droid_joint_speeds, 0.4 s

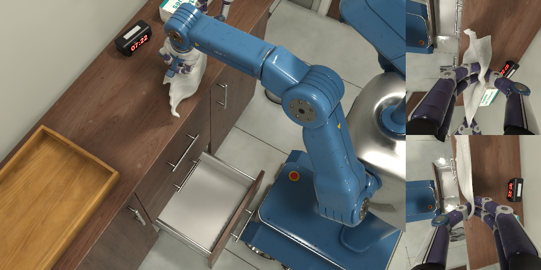R joints 149 -11 59 29 -75 6, 645 -43 1081, 21 34 -92, 98 -8 19, 0, tips 0 -8 146, 12 6 147, -12 5 147. L joints 154 -9 68 15 -72 -170, 630 123 1058, 22 -12 -97, 97 15 20, 3, tips 0 25 144, 12 5 144, -12 5 144. Torso joints 556. Camera 213 629 1955, 25 -36 -90, -85 -53 -2

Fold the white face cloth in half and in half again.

[0.00, 0.00, 0.00, 0.00, 0.00, 0.00, 1.00, 0.000, 0.000, 0.000, 0.000, 0.000, 0.000, 0.000, 0.000, 0.000, 0.00, 0.00, 0.00, 0.00, 0.00, 0.00, 0.98, 0.000, 0.000, 0.000, 0.000, 0.000, 0.000, 0.000, 0.000, 0.000, 0.000]
